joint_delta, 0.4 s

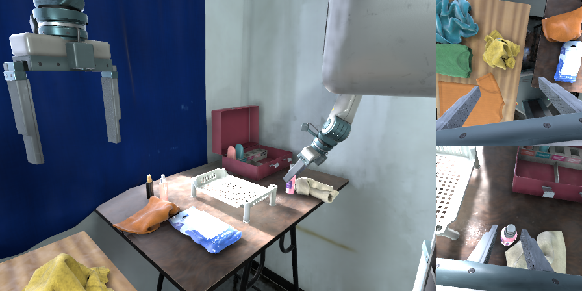R joints 8 84 -86 121 -29 -50 124, 292 -522 67, 55 -15 -82, -25 -97 0, 51. L joints 77 46 -80 126 -97 96 -101, 483 199 343, 0 0 -100, 0 -100 0, 128. Torso joints 903. Base. Camera 70 454 461, 47 -84 -27, -87 -49 1

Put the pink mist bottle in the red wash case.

R501495502493503502498500 B500500500
